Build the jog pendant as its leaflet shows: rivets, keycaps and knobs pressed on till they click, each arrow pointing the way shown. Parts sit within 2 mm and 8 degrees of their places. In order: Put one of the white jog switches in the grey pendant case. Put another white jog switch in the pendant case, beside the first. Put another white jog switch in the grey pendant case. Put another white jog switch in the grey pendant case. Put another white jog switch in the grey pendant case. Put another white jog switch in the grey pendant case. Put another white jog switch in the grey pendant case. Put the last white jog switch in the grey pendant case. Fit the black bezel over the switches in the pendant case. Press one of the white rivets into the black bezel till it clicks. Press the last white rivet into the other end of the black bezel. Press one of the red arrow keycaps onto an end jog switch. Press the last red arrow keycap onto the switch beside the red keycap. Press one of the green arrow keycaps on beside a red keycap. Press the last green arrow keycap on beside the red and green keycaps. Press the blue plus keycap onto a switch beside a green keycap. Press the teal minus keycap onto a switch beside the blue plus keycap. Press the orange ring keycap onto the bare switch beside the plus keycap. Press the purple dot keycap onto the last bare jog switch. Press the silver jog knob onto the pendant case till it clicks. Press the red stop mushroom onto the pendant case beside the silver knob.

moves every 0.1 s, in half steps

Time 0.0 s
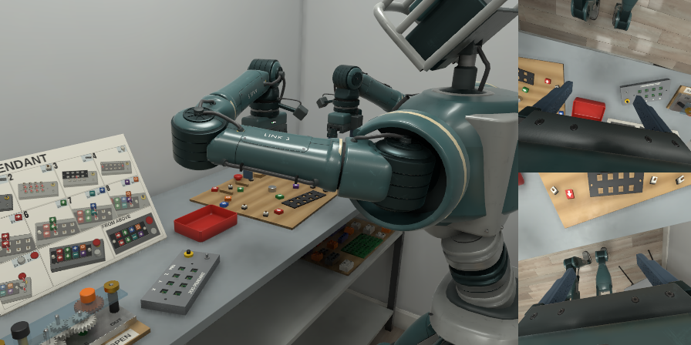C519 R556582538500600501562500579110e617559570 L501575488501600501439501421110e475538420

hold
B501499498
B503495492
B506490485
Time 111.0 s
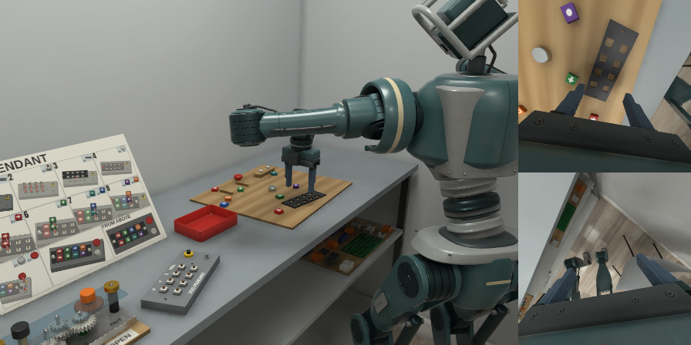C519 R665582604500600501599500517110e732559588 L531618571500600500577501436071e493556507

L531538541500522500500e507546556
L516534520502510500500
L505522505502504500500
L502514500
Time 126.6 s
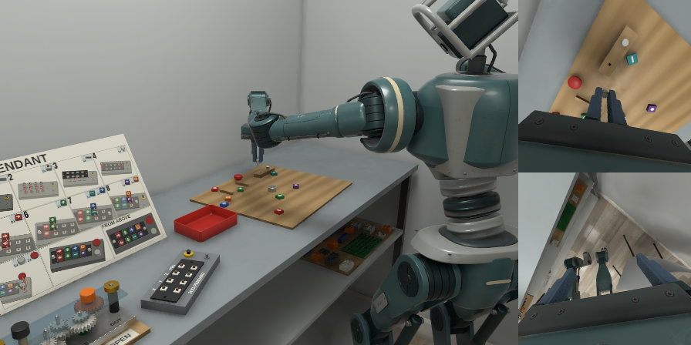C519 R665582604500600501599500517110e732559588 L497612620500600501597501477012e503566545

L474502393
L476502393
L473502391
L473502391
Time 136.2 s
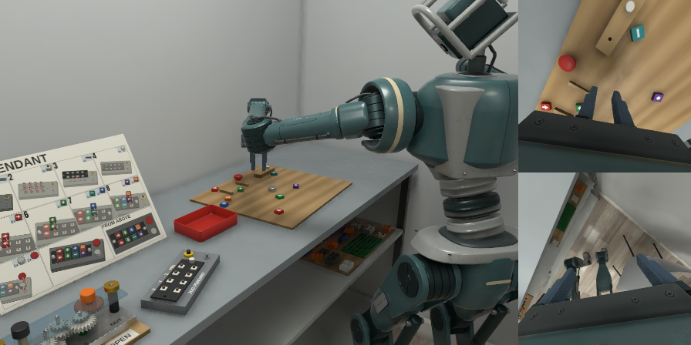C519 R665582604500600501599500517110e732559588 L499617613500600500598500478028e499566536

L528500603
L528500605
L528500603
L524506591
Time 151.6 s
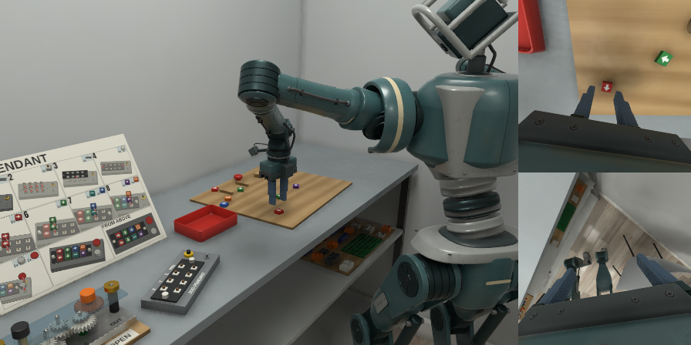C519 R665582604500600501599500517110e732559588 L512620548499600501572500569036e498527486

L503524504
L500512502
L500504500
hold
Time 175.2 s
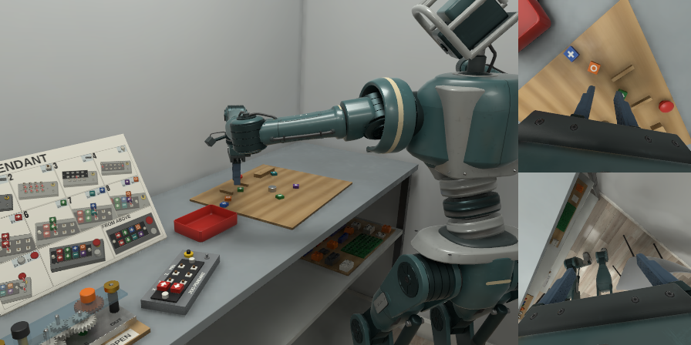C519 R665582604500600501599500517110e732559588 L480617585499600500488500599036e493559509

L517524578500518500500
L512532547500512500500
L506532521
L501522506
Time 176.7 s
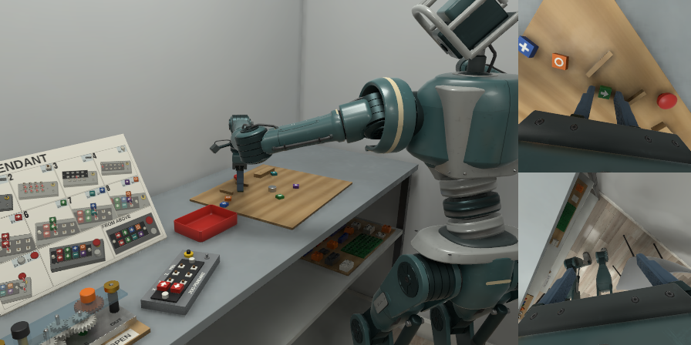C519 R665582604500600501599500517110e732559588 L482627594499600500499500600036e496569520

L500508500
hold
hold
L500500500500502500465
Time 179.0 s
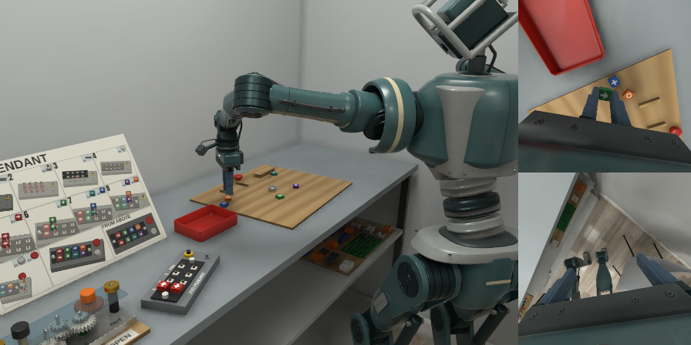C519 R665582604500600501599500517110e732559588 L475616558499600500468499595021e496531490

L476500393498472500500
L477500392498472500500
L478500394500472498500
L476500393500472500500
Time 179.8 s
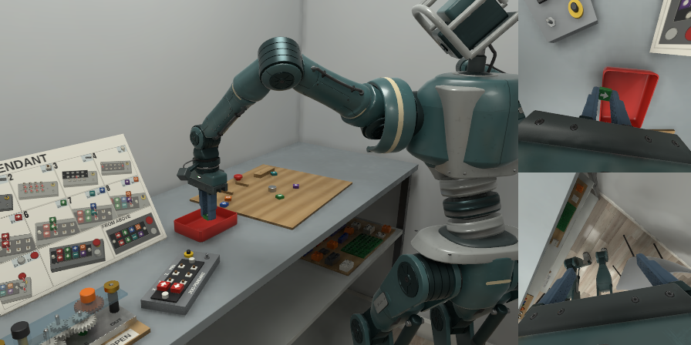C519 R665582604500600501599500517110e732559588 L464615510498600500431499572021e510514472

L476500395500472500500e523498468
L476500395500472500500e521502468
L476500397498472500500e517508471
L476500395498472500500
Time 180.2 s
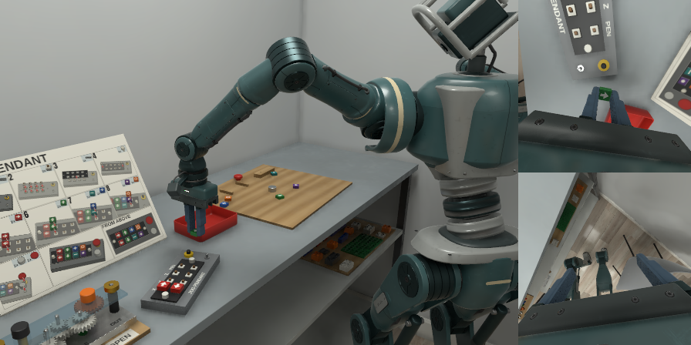C519 R665582604500600501599500517110e732559588 L459615490498600500419499558021e515515465

L476500395500472500500
L476500395500472500500
L474500395498472500500
L475500399498474500500e503532479
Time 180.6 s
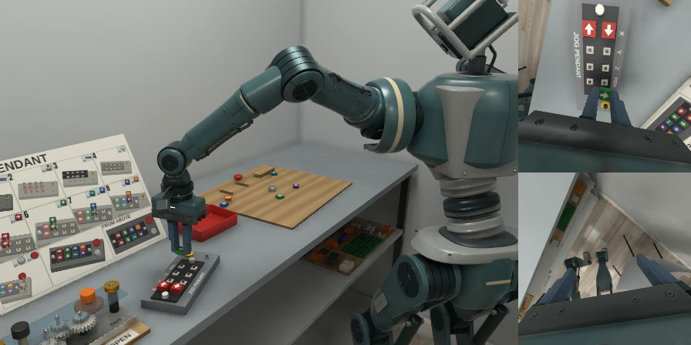C519 R665582604500600501599500517110e732559588 L454615464499600500407499537021e516519460

L480504416498478500500
L485508438498484500500
L492516467498492500500
L496520489
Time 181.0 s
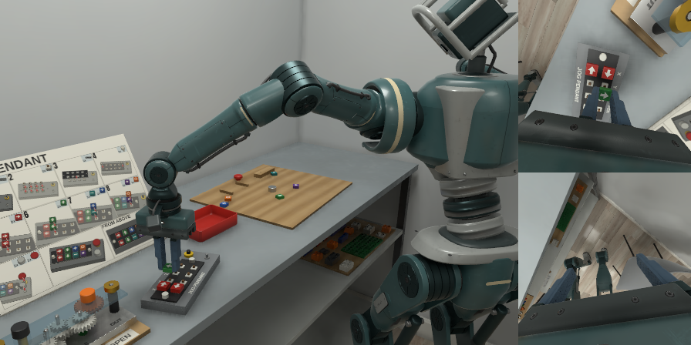C519 R665582604500600501599500517110e732559588 L451617450499600499403499526021e516525458

L500516498
L500510500
hold
hold
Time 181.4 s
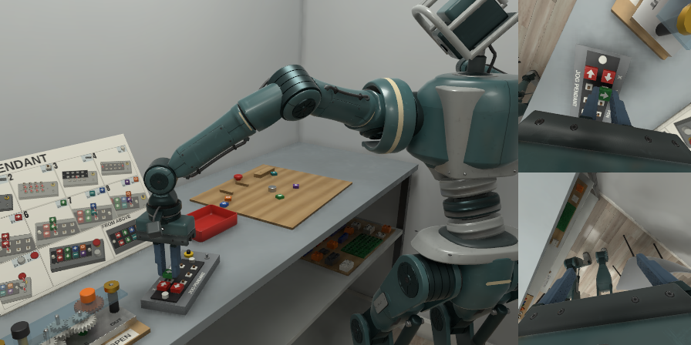C519 R665582604500600501599500517110e732559588 L450620450499600498403499525021e515526458

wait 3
L500502500
L500506500
L500508502502500500500
L500510502
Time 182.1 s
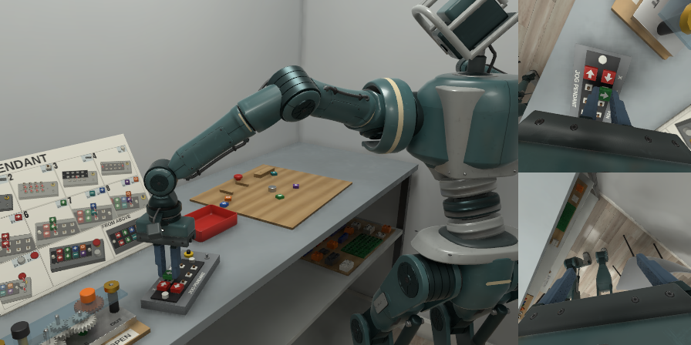C519 R665582604500600501599500517110e732559588 L450621450499600499403499525021e515527458

L500512500
L500512498
L500508500
L500504500
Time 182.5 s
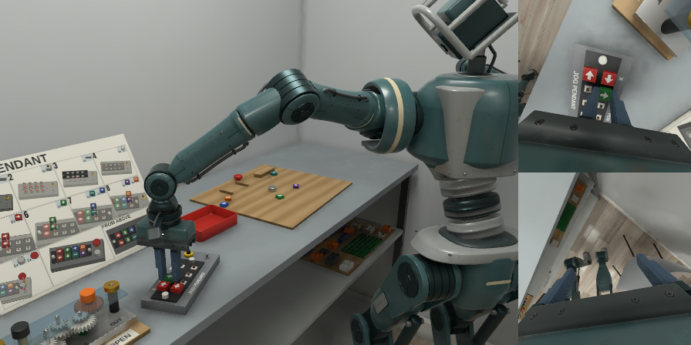C519 R665582604500600501599500517110e732559588 L451623450499600499403499525021e514528458

hold
hold
L500502500500500500515
L500502500500500500507
hold
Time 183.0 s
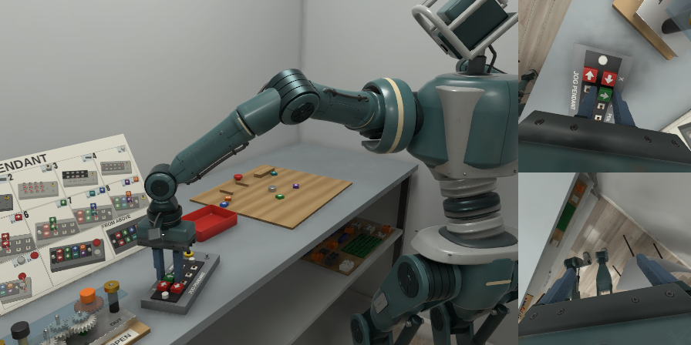C519 R665582604500600501599500517110e732559588 L451623450499600499403499525028e514528458

L500498500
hold
hold
hold
hold
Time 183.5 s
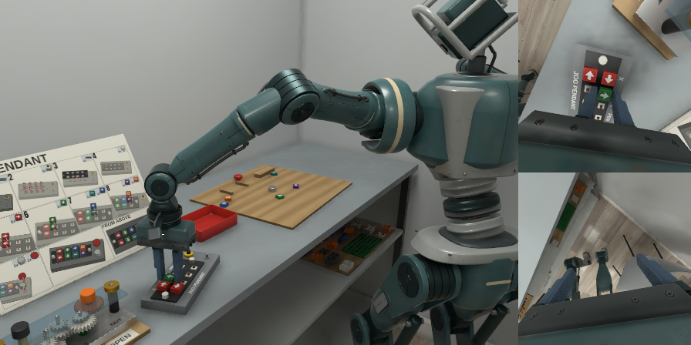C519 R665582604500600501599500517110e732559588 L451623450499600499403499525028e514528458

L500490500
L500480500
L503472504500502500500
L506472513500506500508
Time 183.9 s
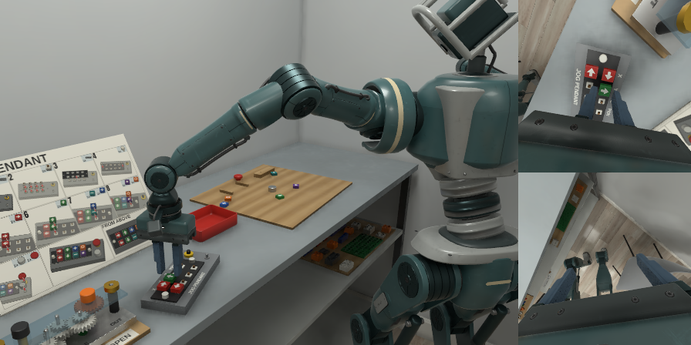C519 R665582604500600501599500517110e731559588 L451619450499600499403499526028e515526458

L519482537500520500500
L533492563500532500500e518464499
L542498582500542500500e516464501
L546500590500546500500e513466506
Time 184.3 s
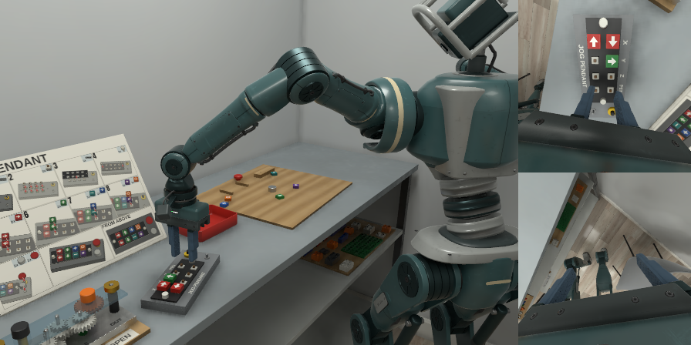C519 R665582604500600501599500517110e731559588 L457616462498600499411499545036e519518458

L548502593502548498500e508470511
L551500595502548498500e504474513
L549500595500550500500e501478516
L548500593500550500500
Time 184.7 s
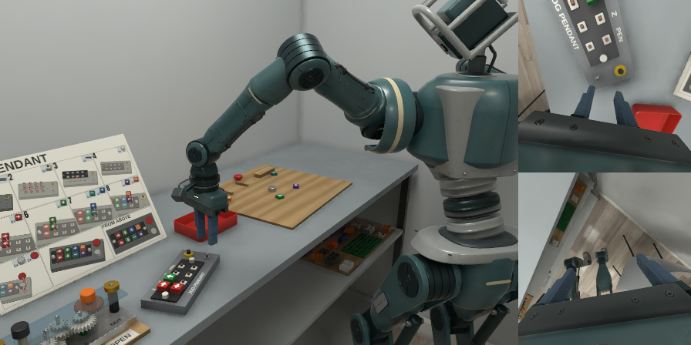C519 R665582604500600501599500517110e732559588 L468617485498600499436500577036e520512461

L549500595502550500500
L549500595502548500500
L549500595500548498500
L546500594500548498500e479502522
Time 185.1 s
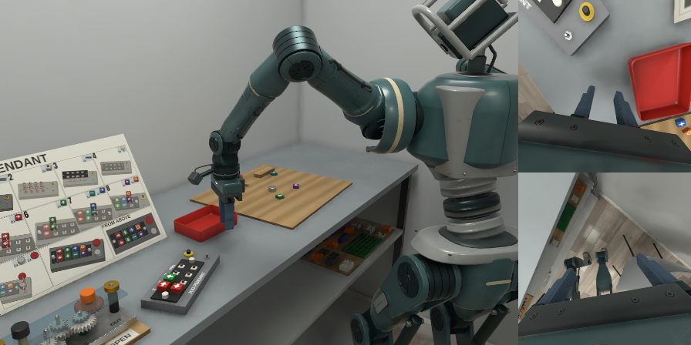C519 R665582604500600501599500517110e731559588 L478617505499600499468500595036e517509467

L546500594502548500500
L549500595502548500500
L548500593500548500500
L547500595500550500500
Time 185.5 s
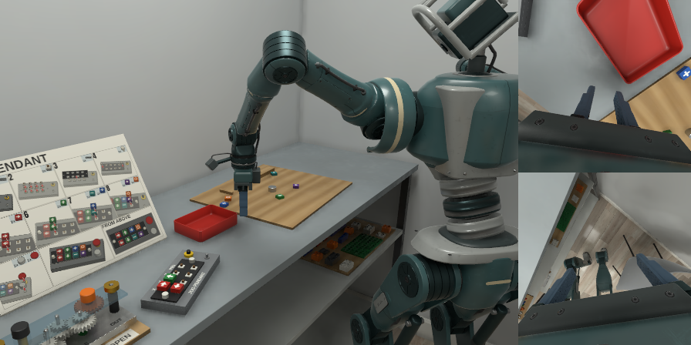C519 R665582604500600501599500517110e732559588 L488617526498600500504500600036e511511473

L546500594500550500500
L546500594502548500500
L548500593502548498500
L546500594500548498500e455568544
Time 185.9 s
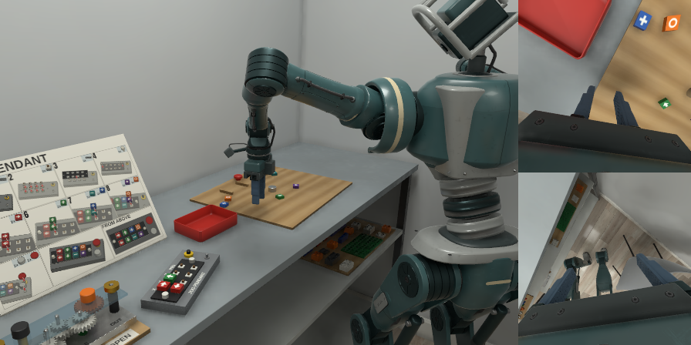C519 R665582604500600501599500517110e732559588 L499617546499600500539500592036e503519481

L547500595500548500500e455582548
L547500597502550502500
L546502594500550500500
L546504594500548500500
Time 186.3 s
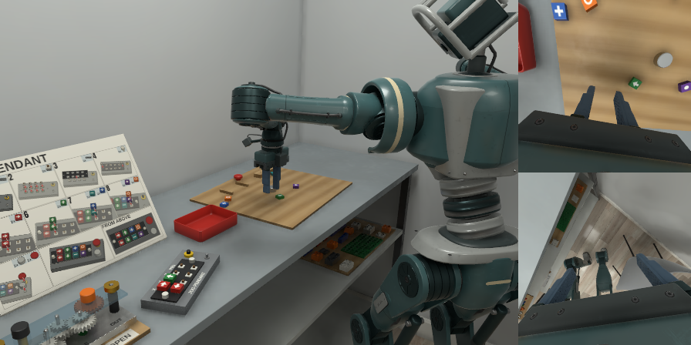C519 R665582604500600501599500517110e732559588 L509617566499600500569501572036e494539493

L541514584502542500500
L535524571502534500500
L522530543500522500500
L509532519500510500500
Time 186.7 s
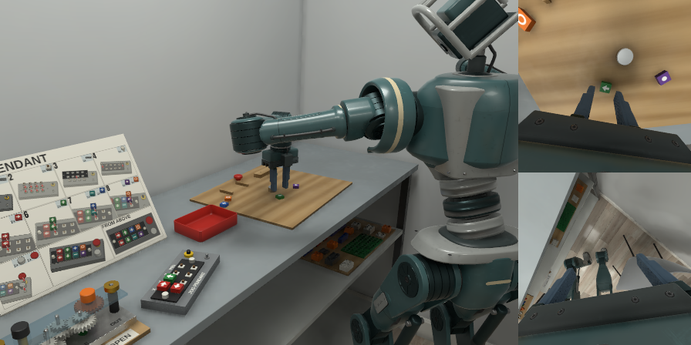C519 R665582604500600501599500517110e732559588 L515622578499600500583501556036e493559507

L503522504
L500512500
hold
hold
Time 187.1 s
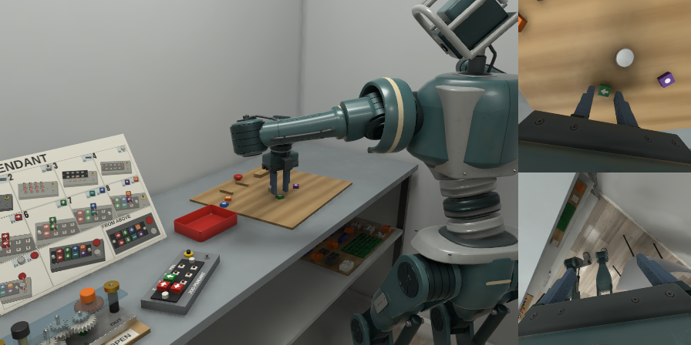C519 R665582604500600501599500517110e732559588 L515624579499600500583500556036e493560507

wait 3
L500502500
L500504500
L500510500
L500514500
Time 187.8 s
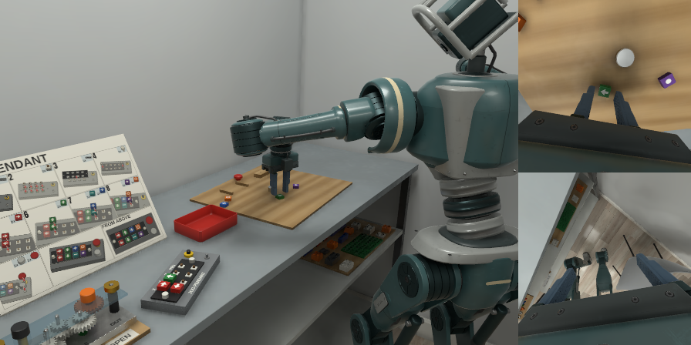C519 R665582604500600501599500517110e732559588 L515625579499600500583500556036e493561507

L500514500
L500508500
hold
hold
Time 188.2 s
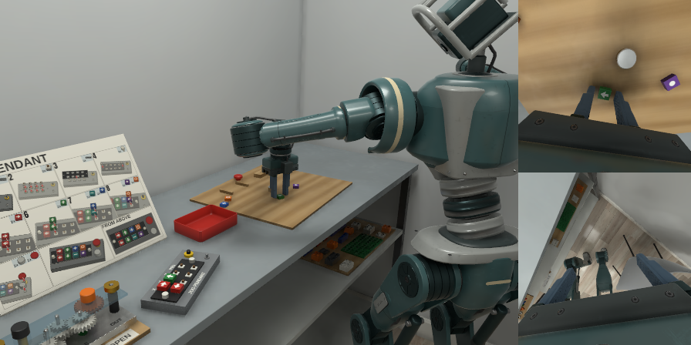C519 R665582604500600501599500517110e732559588 L515627579499600500583500556036e493561508

L502500500500502500465
hold
hold
hold
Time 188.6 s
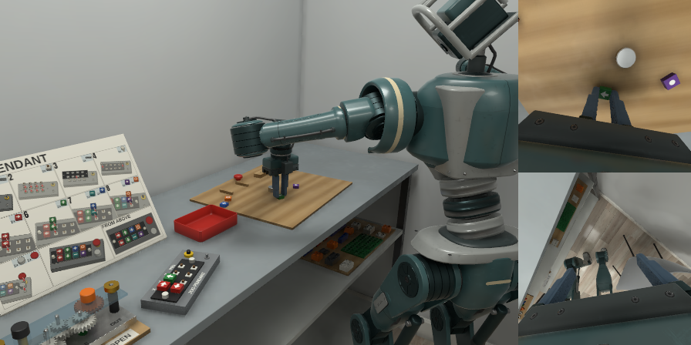C519 R665582604500600501599500517110e732559588 L515627579499600500584500555020e493561508

hold
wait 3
L500490500
L498476498500498500500
L494454491500496500500
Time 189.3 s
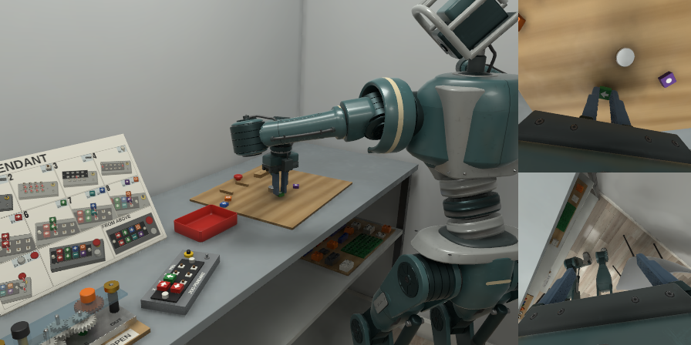C519 R665582604500600501599500517110e732559588 L515625578499600500583500555020e493560507

L491440481500490500500
L480448455500478500500
L469468428500464500500
L462486411500456500500
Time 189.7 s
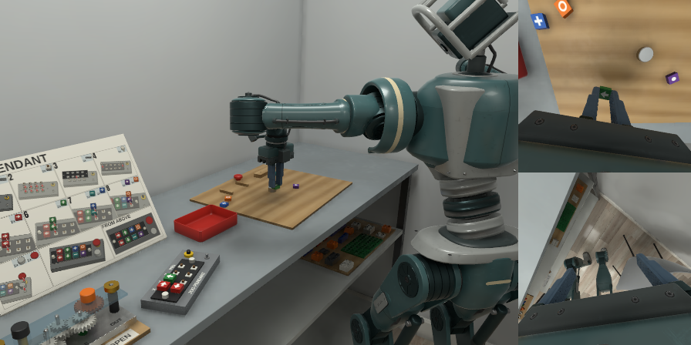C519 R665582604500600501599500517110e732559588 L510615567499600501571500571020e493545498

L459496404500452500500e531384430
L457500402500450498500
L457500404500450498500
L457500402498450500500
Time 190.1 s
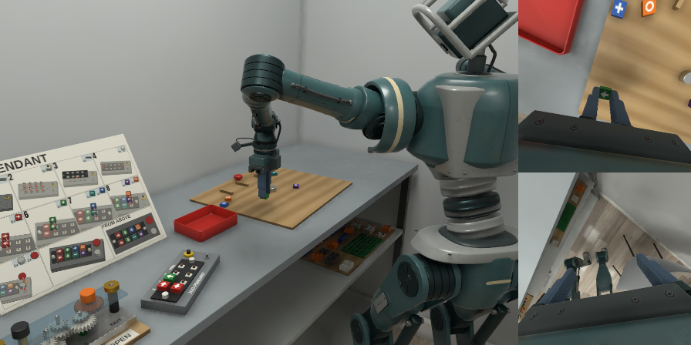C519 R665582604500600501599500517110e732559588 L501614546499600501541500591020e501522483

L459500404500450500500
L459500404500450500500
L457500402500450500500
L457500402498450500500e544472460
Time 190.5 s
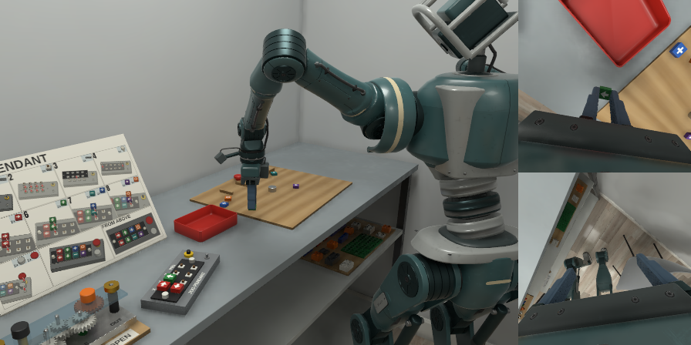C519 R665582604500600501599500517110e732559588 L492614526499600501505499600020e511510474

L457500404498450500500e540480461
L457500404500450500500
L457500404500452500500
L457500402498450500500
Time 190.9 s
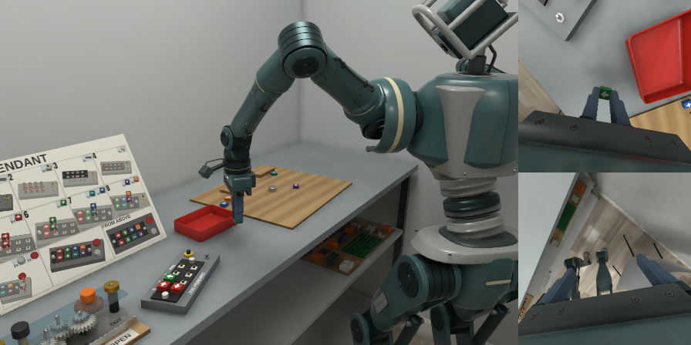C519 R665582604500600501599500517110e732559588 L483614505499600501469499595020e519507466

L455500404498450500500
L455500402498450500500e519508470
L457500404500452500500
L457500404500452500500
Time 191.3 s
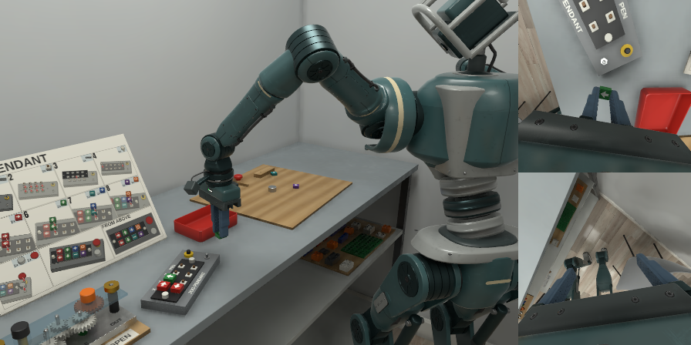C519 R665582604500600501599500517110e732559588 L473614484499600500437499577020e524509460

L457500404498452500500
L457500404498450500500
L457500404498450500500e499528484
L455500404498452500500
